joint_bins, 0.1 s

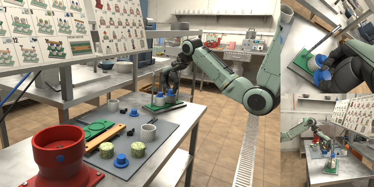R joints 36 3 120 -12 -87 3, 454 -311 134, -11 -10 -99, 71 -70 0, 22, tips 20 35 149, 32 75 150, 8 76 150, -13 52 68. Torso joints 680. Base. Camera 424 715 442, 17 -93 -31, -98 -19 4

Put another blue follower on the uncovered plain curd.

136 135 120 133 130 120 15 128 128 128 128 128 128 128 128 128 128 128 128 128 128 128 128
